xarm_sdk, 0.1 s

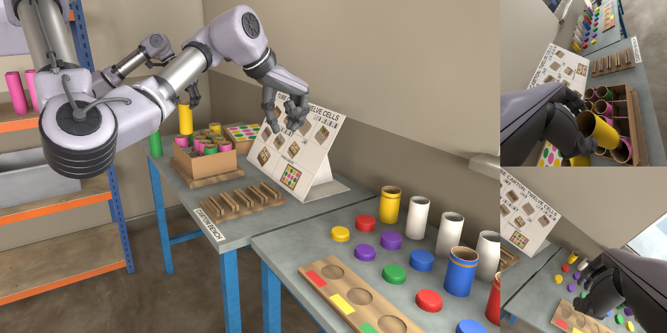R 438 -381 1133, 1 1 -100, 100 -1 1, 21, tips 15 29 124, 22 65 125, 5 65 125, -11 40 66, -27 37 60. L 435 300 1041, 0 18 -98, -60 79 14, 44, tips 15 -17 124, 23 -76 125, 5 -75 125, -12 -42 56, -28 -40 52. Base. Camera 36 -1027 1374, 41 82 -40, 89 -46 -4
right.set_servo_cartesian([438.0, -380.7, 1133.4, 179.7, -0.3, 89.6])
right.set_gripper_position(185)
right.move_thumb(14.7, 28.9, 123.9)
right.move_index(22.1, 64.9, 125.4)
right.move_middle(5.0, 64.6, 124.8)
right.move_ring(-11.3, 39.9, 66.0)
right.move_little(-27.0, 37.5, 59.6)
left.set_servo_cartesian([435.1, 299.5, 1040.6, 171.9, 6.3, -143.8])
left.set_gripper_position(388)
left.move_thumb(15.0, -16.8, 124.1)
left.move_index(23.1, -76.1, 125.2)
left.move_middle(5.0, -75.1, 125.4)
left.move_ring(-11.7, -42.0, 56.3)
left.move_little(-27.6, -39.7, 51.5)
base.move(0.0, 0.0, 0.0)

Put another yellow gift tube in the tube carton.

right.set_servo_cartesian([437.9, -380.6, 1133.3, 179.7, -0.4, 89.6])
right.set_gripper_position(184)
right.move_thumb(14.7, 29.0, 123.9)
right.move_index(22.0, 64.7, 124.6)
right.move_middle(5.0, 64.6, 124.7)
right.move_ring(-11.4, 39.9, 66.1)
right.move_little(-27.2, 38.1, 59.1)
left.set_servo_cartesian([419.2, 269.4, 1034.2, 171.6, 5.9, -144.2])
left.set_gripper_position(255)
left.move_thumb(16.0, -28.6, 122.3)
left.move_index(22.6, -69.9, 124.3)
left.move_middle(5.0, -69.5, 123.9)
left.move_ring(-11.6, -42.1, 56.2)
left.move_little(-27.3, -39.3, 51.8)
